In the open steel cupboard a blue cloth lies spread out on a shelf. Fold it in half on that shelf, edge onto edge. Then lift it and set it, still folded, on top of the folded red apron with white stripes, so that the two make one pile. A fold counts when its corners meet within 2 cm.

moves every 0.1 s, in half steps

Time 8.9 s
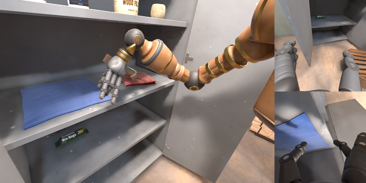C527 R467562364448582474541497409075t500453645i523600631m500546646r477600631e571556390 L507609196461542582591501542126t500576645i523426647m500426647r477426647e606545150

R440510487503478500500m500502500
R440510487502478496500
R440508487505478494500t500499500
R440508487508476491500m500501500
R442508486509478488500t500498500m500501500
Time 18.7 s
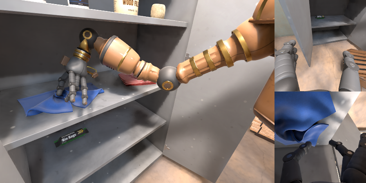C527 R436564353466581453577496437049t500466645i523602629m500533647r477603629e535547367 L507609196461542582591501542126t500576645i523426647m500426647r477426647e606545150

R497506500513490500500
R496510498522482499500t500501500m500499500
R493512498526478498500
R495516496528478497500
R494514499528480497500
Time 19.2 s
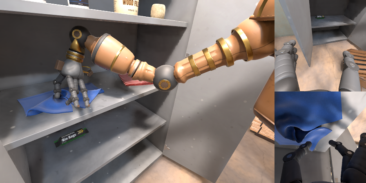C527 R435567353475591466587506452048t500466645i523602629m500532647r477603629e530544361 L507609196461542582591501542126t500576645i523426647m500426647r477426647e606545150

R496514498526480498500
R496514498526480498500
R496518498523482498500
R496522498514488499500
R497524500507494500500
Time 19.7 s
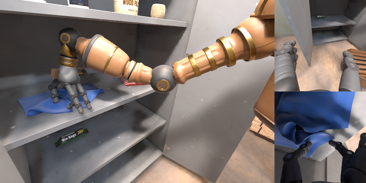C527 R434573353480596480594513467048t500466645i523602629m500532647r477603629e527542354 L507609196461542582591501542126t500576645i523426647m500426647r477426647e606545150

R500522500
R502516499
hold
R500508500t500501500
hold
hold
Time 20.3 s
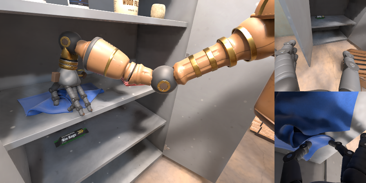C527 R434575352481596480594512468047t500467645i523602629m500531646r477603629e527543353 L507609196461541582591501542126t500576645i523426647m500426647r477426647e606545150

R494508502t500505500m500496501
R488508504t500509500m500492501
R485508504t500511500m500489501
R486506505t500514496i500498502m500481495r500498502
R488506504t500526490i500495504m500464483r500495505
